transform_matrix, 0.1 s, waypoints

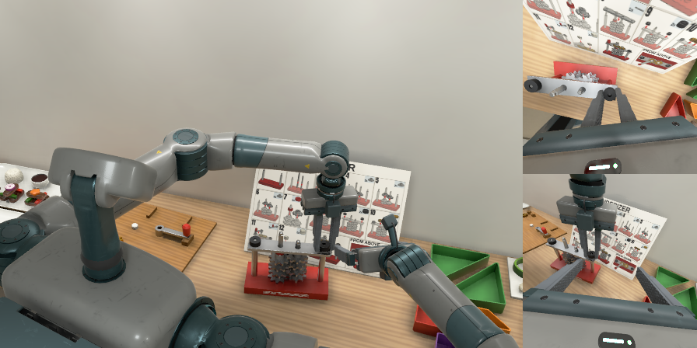R 608 -273 228, 65 53 -54, 63 -78 0, 128. L 651 -152 152, 0 0 -100, 63 -78 0, 28. Base. Camera -460 -565 1169, 73 39 -57, 49 -87 2
right matrix: 0.422 0.629 0.652 0.608 0.344 -0.777 0.527 -0.273 0.839 0.002 -0.545 0.228; gripper: 0.128
left matrix: 0.781 0.625 -0.001 0.651 0.625 -0.781 0.000 -0.152 -0.001 0.000 -1.000 0.152; gripper: 0.028
base: 0.000 0.000 0.000

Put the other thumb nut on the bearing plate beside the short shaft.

left matrix: 0.975 0.221 -0.002 0.650 0.221 -0.975 0.001 -0.151 -0.002 -0.002 -1.000 0.148; gripper: 0.000
